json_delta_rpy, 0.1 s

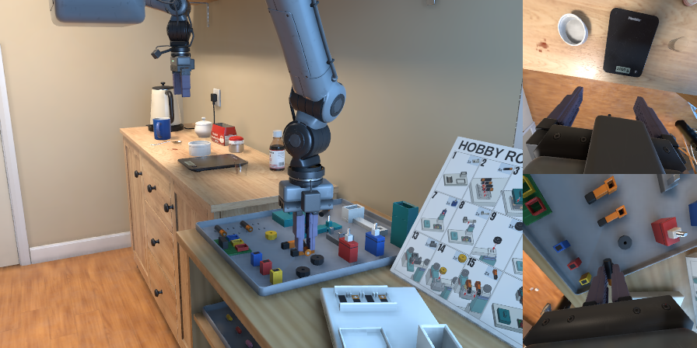R 304 -430 69, 0 0 -100, 97 -25 0, 12. L 319 473 283, 0 0 -100, 0 -100 0, 94. Base. Camera -132 -1178 441, 40 88 -26, 91 -42 0

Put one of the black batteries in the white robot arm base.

{"right": {"position": {"x": -2.6, "y": -26.8, "z": 1.4}, "rotation": {"roll": 0.1, "pitch": 0.0, "yaw": -1.6}, "grip": 0.00}}
